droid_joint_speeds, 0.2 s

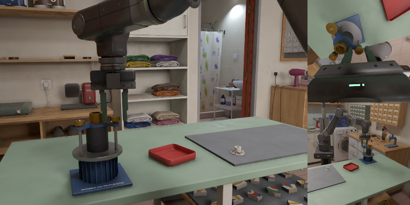R joints -52 47 49 1 85 -137, 495 460 177, -2 -1 -100, 15 -99 1, 40. Torso joints 430. Camera -165 350 318, 99 1 -16, 1 -100 -1

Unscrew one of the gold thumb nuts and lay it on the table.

[-0.01, -0.02, 0.03, -0.01, -0.05, 1.18, 0.64, 0.000]
